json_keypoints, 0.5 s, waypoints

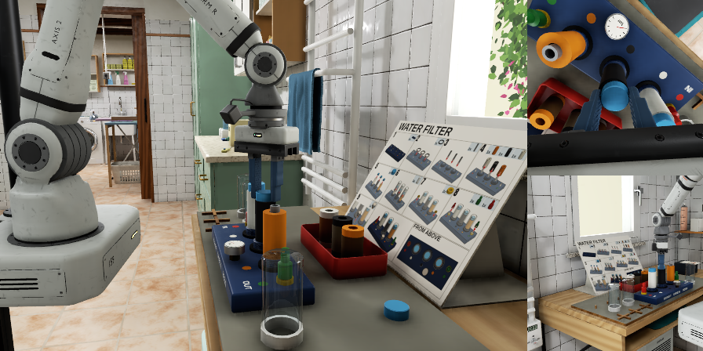R 457 -43 147, 0 0 -100, -78 63 0, 33. Base. Camera 422 -761 309, 4 98 -18, 100 -4 0
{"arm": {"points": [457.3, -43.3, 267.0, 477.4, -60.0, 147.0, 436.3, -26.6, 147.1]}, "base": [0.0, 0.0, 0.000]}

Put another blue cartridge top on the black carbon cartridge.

{"arm": {"points": [457.2, -43.4, 266.8, 483.5, -65.0, 146.7, 430.0, -21.6, 146.9]}}
